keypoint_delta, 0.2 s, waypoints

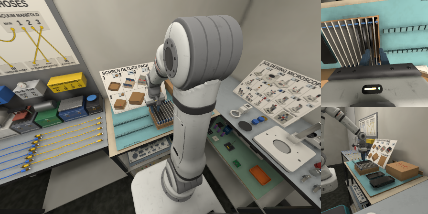R -34 516 463, 0 100 0, -92 0 -39, 28. Base. Head -23 46. Camera 612, 0 72 69, 100 0 0

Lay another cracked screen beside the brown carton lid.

R500491500500500500500500500
